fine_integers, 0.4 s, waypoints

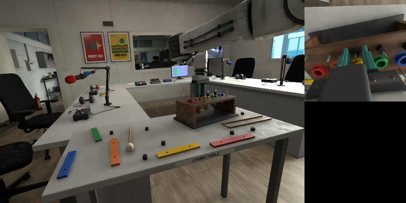R 819 -341 137, -1 0 -100, -22 -98 0, 32. Base. Camera 297 429 340, 77 -59 -25, -62 -78 -6
81858,-34125,13659,31191,-3396,-82,3169,0,0,0

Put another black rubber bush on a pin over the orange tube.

82381,-31597,17745,31191,-3397,-82,3169,21,6,0
